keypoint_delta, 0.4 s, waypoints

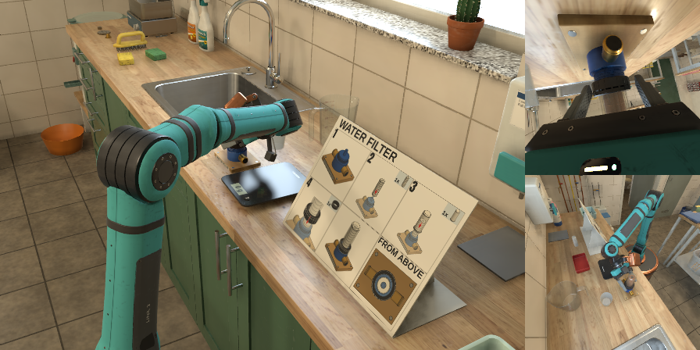R -77 704 1420, -60 58 55, -68 -1 -74, 76. Base. Camera 771, 0 50 87, 100 0 0

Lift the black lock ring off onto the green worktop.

R456500473615499513561500599
